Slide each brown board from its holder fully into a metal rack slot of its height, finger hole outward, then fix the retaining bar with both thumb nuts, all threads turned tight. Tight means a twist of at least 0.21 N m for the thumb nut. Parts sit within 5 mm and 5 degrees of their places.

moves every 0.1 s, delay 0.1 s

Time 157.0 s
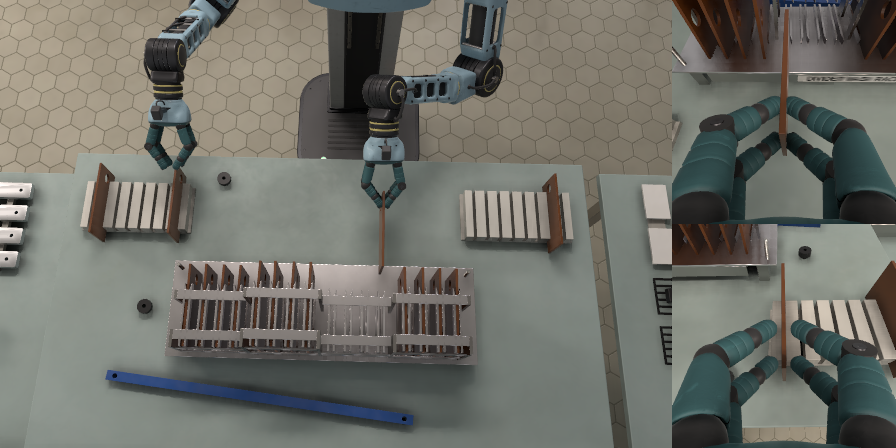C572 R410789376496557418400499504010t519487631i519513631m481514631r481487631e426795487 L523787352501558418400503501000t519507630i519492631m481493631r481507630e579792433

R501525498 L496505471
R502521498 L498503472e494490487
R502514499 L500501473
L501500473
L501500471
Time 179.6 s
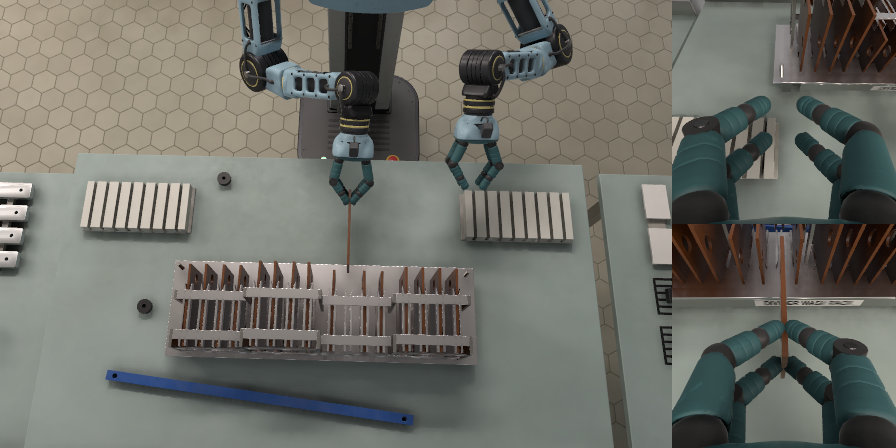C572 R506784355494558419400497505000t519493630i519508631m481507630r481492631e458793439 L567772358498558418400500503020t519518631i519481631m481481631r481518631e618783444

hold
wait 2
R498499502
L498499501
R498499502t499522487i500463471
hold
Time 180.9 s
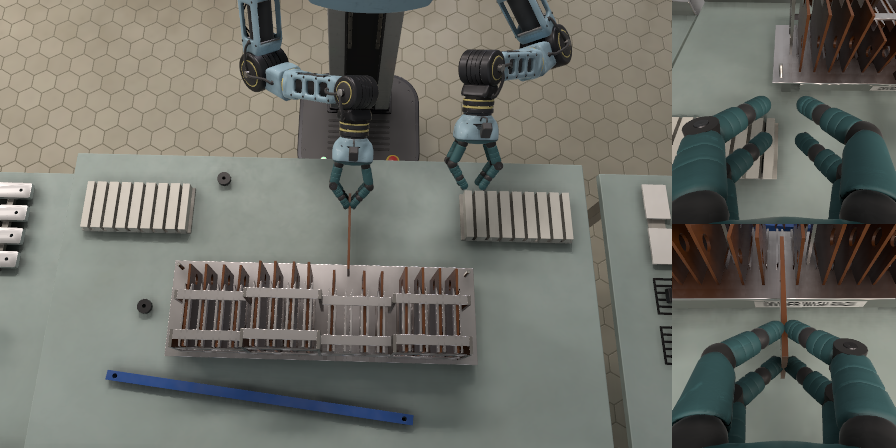C572 R506786351494558419400497505000t518493630i519507631m481507630r481492631e458793438 L567772358498558418400500503020t519518631i519481631m481481631r481518631e618783443

R499506470
R499504470e504489485
R499502470e504487484
R498502468
R498502462
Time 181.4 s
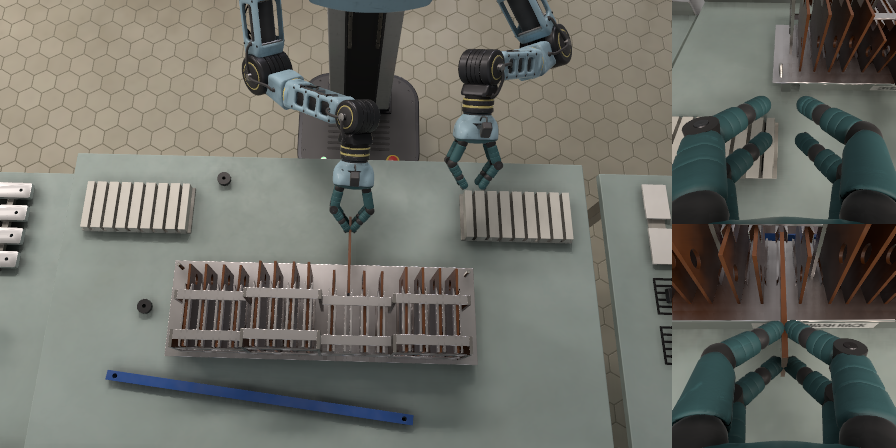C572 R506787339494557418400496505000t518493630i519507631m481507630r481492631e460788432 L567772358498558418400500503020t519518631i519481631m481481631r481518631e618783443

R498502455
R497503450
R496504448
R496504456
R496504466
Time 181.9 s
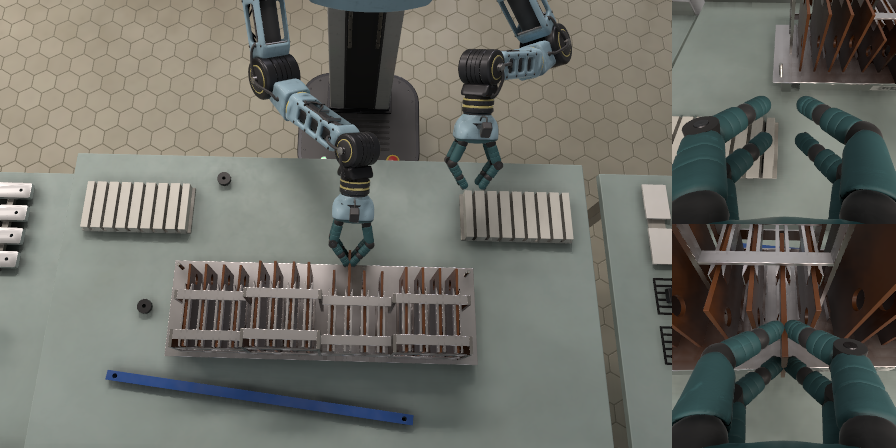C572 R506787320493558419400496505000t518493630i519507631m481507630r481492631e466778423 L567772358498558418400500503020t519518631i519481631m481481631r481518631e618783443

R496504476
R497504483
R498504489
hold
hold
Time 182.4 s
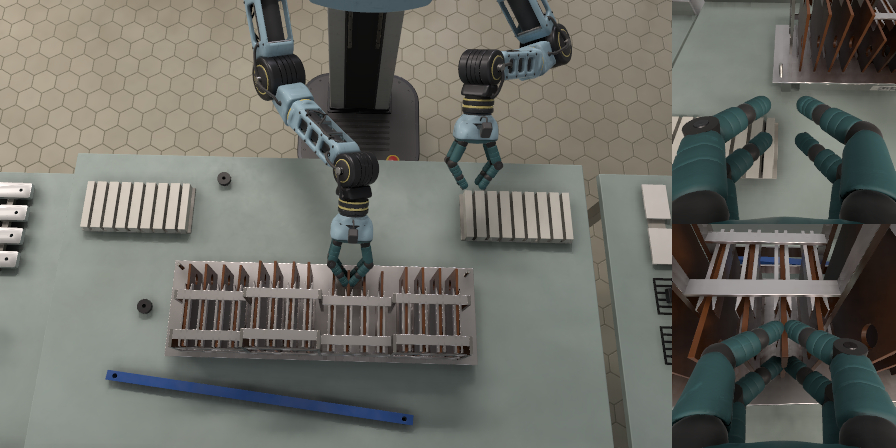C572 R505787313494557418400496505000t518493630i519507631m481507630r481492631e468774420 L567772358498558418400500503020t519518631i519481631m481481631r481518631e618783443

hold
hold
Rt500511495i500479488m500480489r500521488 Lt500509500i500492500m500492500r500508500
Rt501500500i500501500m500499500r500499500
Rt500498500i500502500m500502500r500498500
Rt500496500i500504500m500504500r500496500
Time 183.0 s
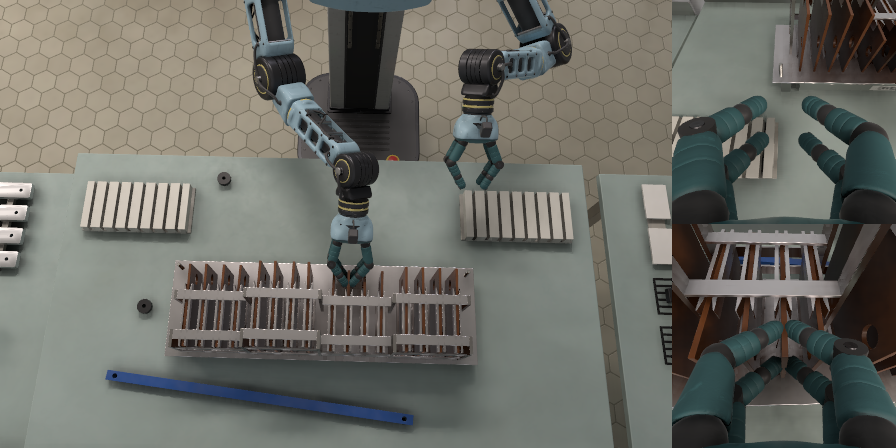C572 R505787313494557418400496505001t519492630i519509631m481508631r481491631e468774420 L567772358498558418400500503034t519526631i519475631m481475631r481524631e618783443

Rt499491500i500509500m500510500r500491500
Rt500488501i500511500m500511500r500491500
Rt500487502i500511500m500507500r500494500
Rt500486502i500512500m500506500
Rt500486502i500513501m500506501
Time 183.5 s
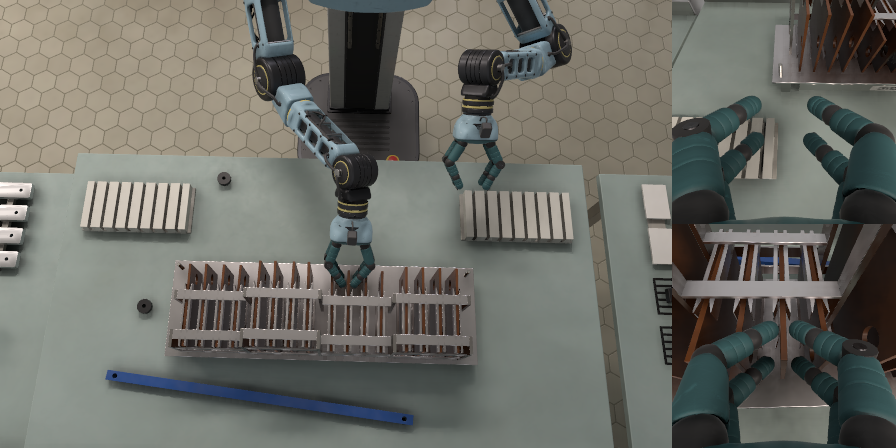C572 R505787312494558419400497505010t519487629i519513629m481515630r481483631e468774420 L567772358498558418400500503037t519527631i519473631m481474631r481526631e618783443

Rt499486502i500513502r500498500
R500504505t499487503i500513503m500506502e495503501 L500501499501503499500
R499503513500499500500t500495502i500505502m500501501r500502500 L500504498502507496500
R500502530500499499500t500502500i500495500m500494498r500509497 L499509495505516491500
R501499551500499498500t500509497i500487496m500485494r500517494 L498515492509527485500
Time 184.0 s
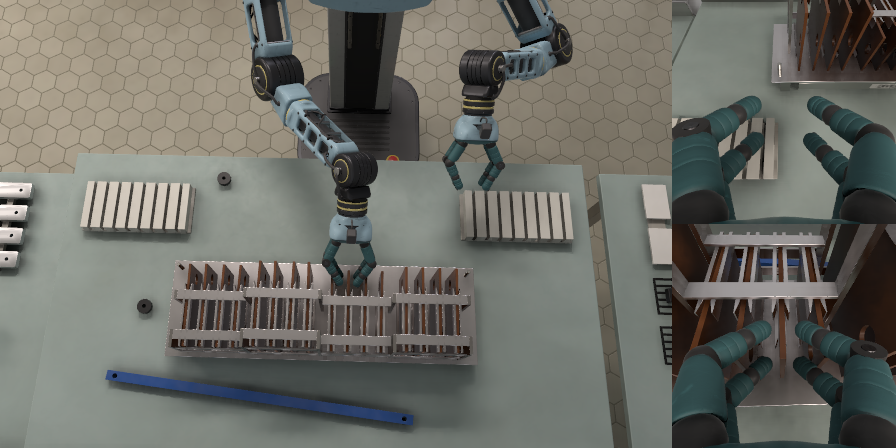C572 R505787314495557418400498505019t519482630i519517629m481517631r481482631e466776421 L567773358495559419400502507037t519527631i519473631m481474631r481526631e619782444

R497496562501497499500t499510496i500486495m500484493r500516493 L497519488513537480500
R487493562503493501500t500496502i500506503m500507503r500493503e469529528 L496522486515544477500
R469497552506486505500r500488504e455520524 L496523484516547476500
R448503540511478510500m500511504e440509520 L494524483517548475500
R430507530514471515500e430498518 L493525483517548475500
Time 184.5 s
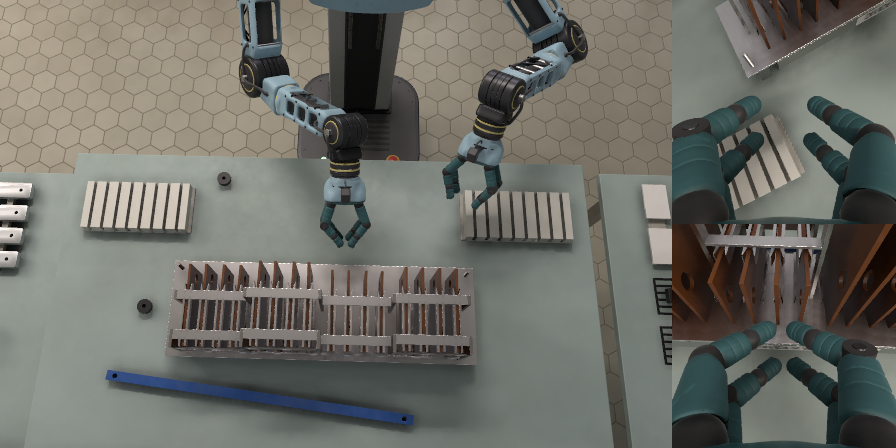C572 R500786336502560420400496495016t519483631i519515630m481515630r481485630e451788432 L566783353477577440422523559037t519527631i519473631m481473631r481526631e622773436

R418509525516466518500 L491526483517549475500
R412508524517463519500 L492526484516548475500
R409508525518462519500 L492525486516547475500
R408507526518461519500 L494520488513540478500
R408508525518461519500 L495514492510531483500
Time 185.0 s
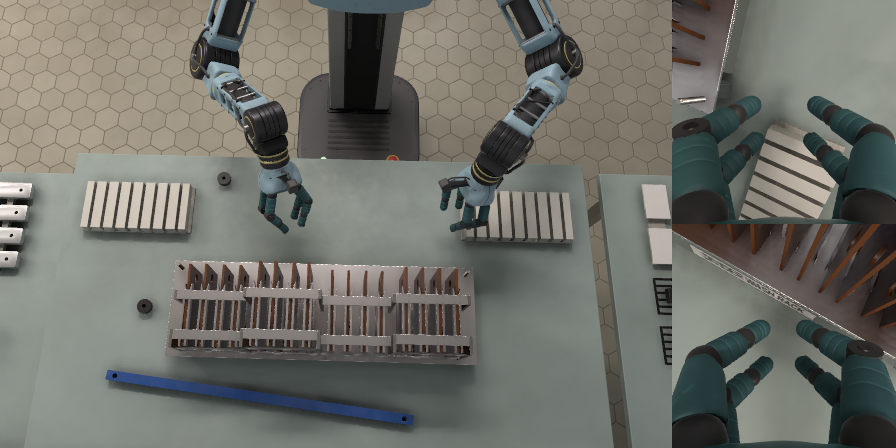C572 R467791345518579441418479447021t519481631i519518631m481518631r481482631e423781440 L563795346480595478486520597037t519527631i519473631m481473631r481526631e610765420

R410509525518461519500 L497508495506520489500
R413512525518462519500 L499504498
R419512524517463519500
R425512522516465518500
R437509519514471515500 L501500501500500500500
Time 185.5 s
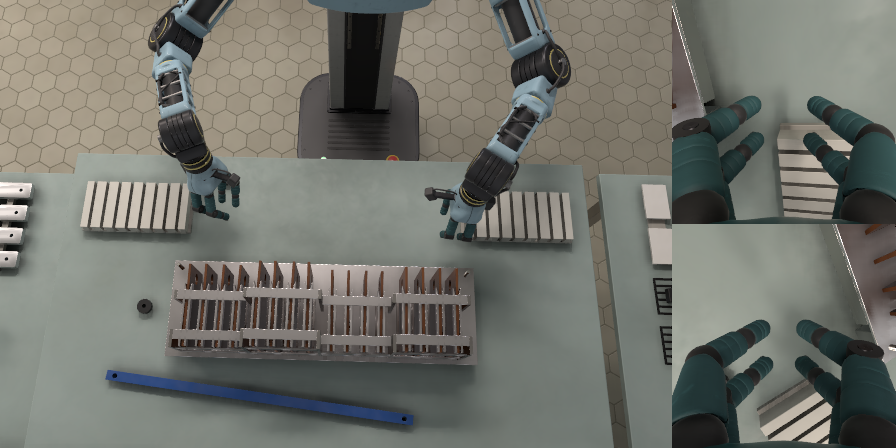C572 R432796355517594471463479409021t519481631i519518631m481518631r481482631e409769443 L562798345489599489511513599037t519527631i519473631m481473631r481526631e605762416

R452506515511479511500
R469502511507487508500
R484500507504493505500
hold
R498499502
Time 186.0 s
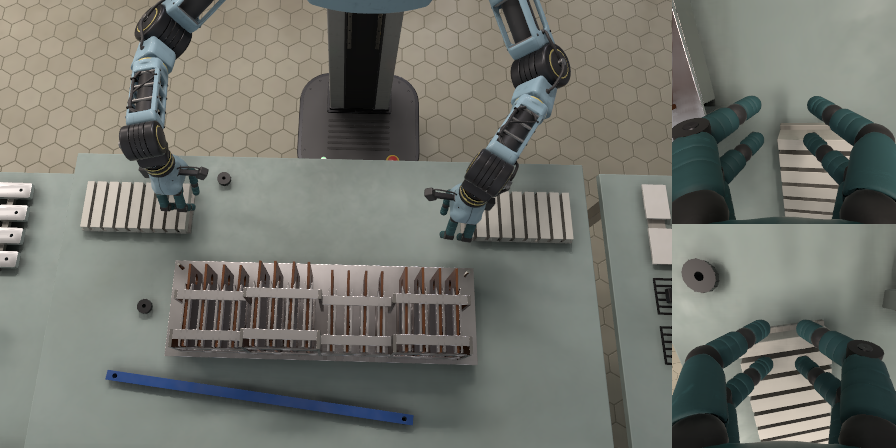C572 R416798360510599486488487401021t519481631i519518631m481518631r481482631e407764442 L562798345489599489511513599037t519527631i519473631m481473631r481526631e605762416

hold
R500499501500500500500
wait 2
R502499501
R503499501 L502500501
hold
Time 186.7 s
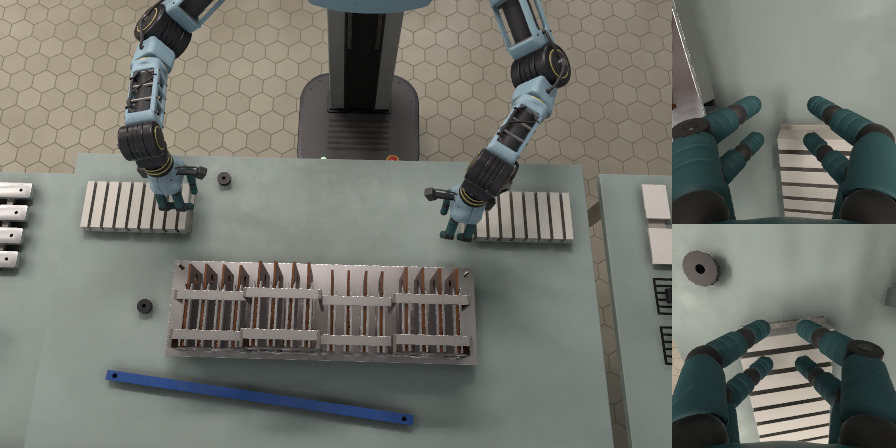C572 R416798360510599487489488401021t519481631i519518631m481518631r481482631e407764442 L562798345489599489511513599037t519527631i519473631m481473631r481526631e605762416

hold
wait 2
R501498501 L500498501
R501494501e500494499 L500494501e498494499
R501488501e500487499 L501488501e498487499
R500480502e500480499 L501480501e498480499
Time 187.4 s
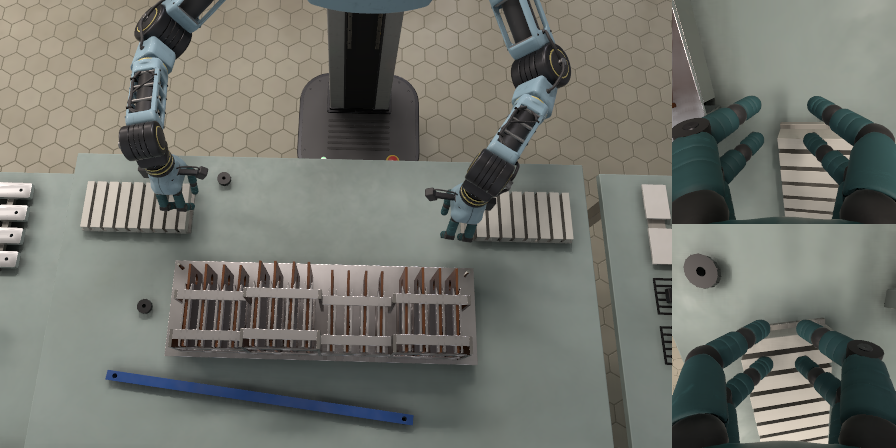C572 R416797360510599487489488401021t519481631i519518631m481518631r481482631e407762442 L562797344489599489511513599037t519527631i519473631m481473631r481526631e605760416

R500473502e501475498 L501473502e498474499
R501466502e501471497 L501467502e498470498
R501464501e501469497 L501465502e498468498
R501466501e501469497 L501467501e498468498
R501468501e501470498 L501468501e498469498
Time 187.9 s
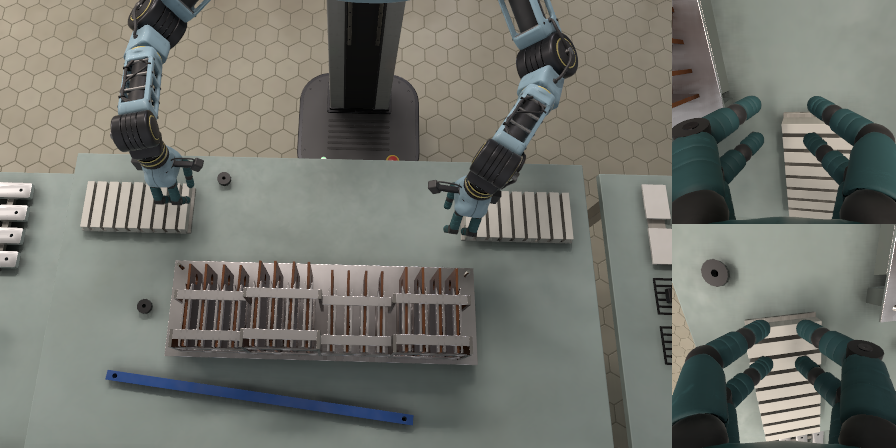C572 R416786360510599487489488401021t519481631i519518631m481518631r481482631e407751441 L562785345489599489511513599037t519527631i519473631m481473631r481526631e605749415

R501471501e501472498 L500471501e498470498
R501472501e501473498 L500472501e498472499
R500472501e501473498 L500472501e498472499
R500472501e501473498 L501472501e498472499
R501472501e501473498 L501473501e498472499
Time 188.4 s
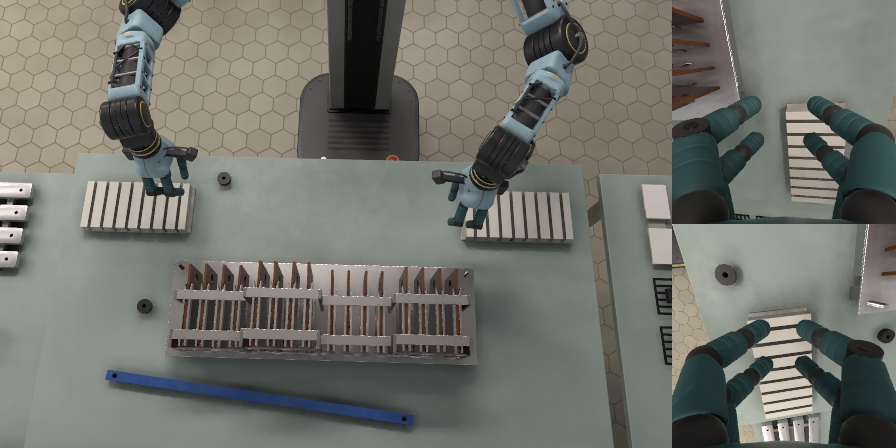C572 R416774360510599487489488401021t519481631i519518631m481518631r481482631e407740441 L562773344489599489511513599037t519527631i519473631m481473631r481526631e605737415

R501473502e501473498 L501474502e498473499
R501472502e501473498 L501473502e498472499
R501472502e501473498 L501472502e498472499
R501472501e501473498 L501472501e498472499
R501475501e502474498 L501475501e498473499
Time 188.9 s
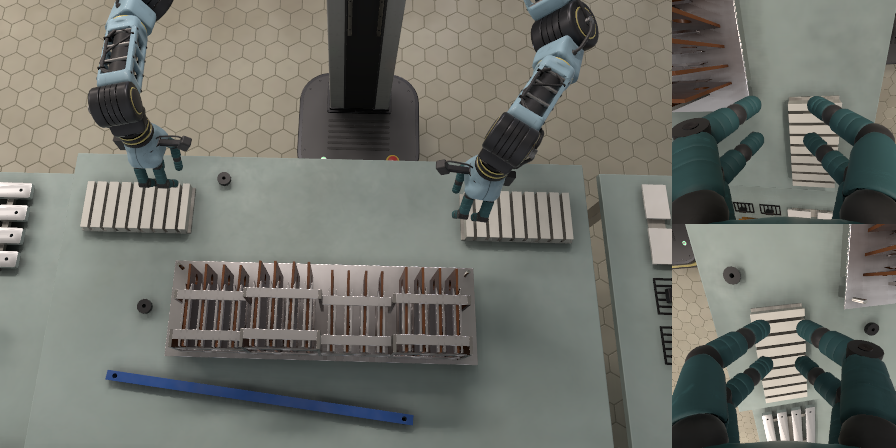C572 R416763360510599487489488401021t519481631i519518631m481518631r481482631e407728441 L562762345489599489511513599037t519527631i519473631m481473631r481526631e605726415

R501480501e502476499 L501480501e498476500
R501487501e502483499 L500487501e498483500
hold
hold
L501499501
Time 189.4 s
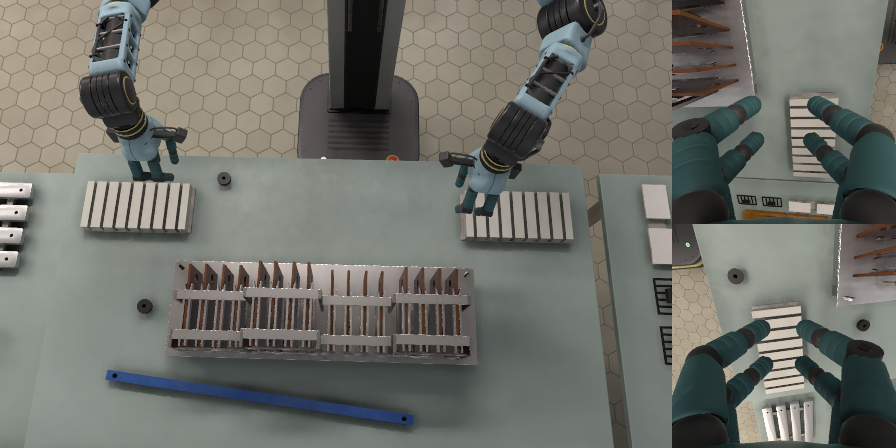C572 R416757360510599487489488401021t519481631i519518631m481518631r481482631e407722442 L562756344489599489511513599037t519527631i519473631m481473631r481526631e605720416

hold
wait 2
B502500500
B507498500
B513497499
B520496499
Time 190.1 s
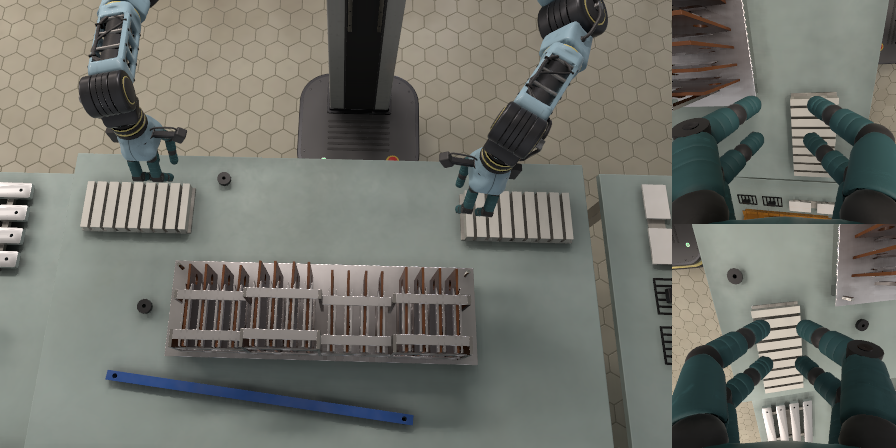C572 R416756358510599486489487401021t519481631i519518631m481518631r481482631e406722439 L562756343488599488511513599037t519527631i519473631m481473631r481526631e604720413

B526495498
B532493498
R500500501 B537492498
B541491498
B545490498
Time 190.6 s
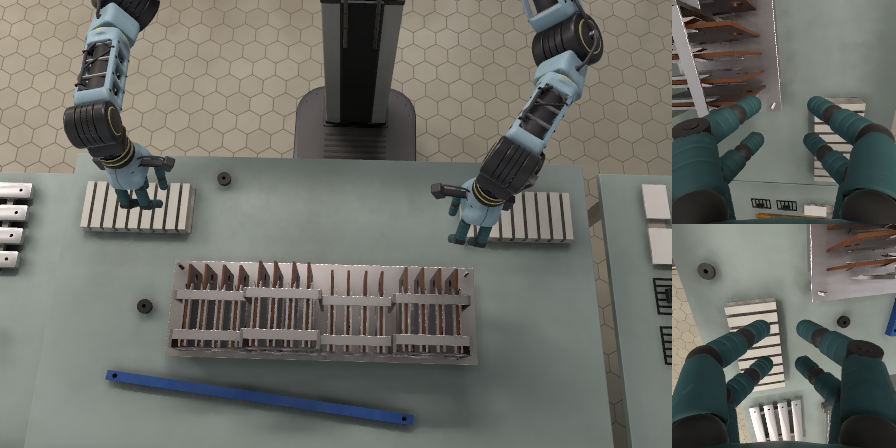C572 R411757342510599487488488401021t519481631i519518631m481518631r481482631e402722422 L556756326488599489511513599037t519527631i519473631m481473631r481526631e599720394

B548489497
B551489497
B552489497
B553488497
L501499502 B554488497
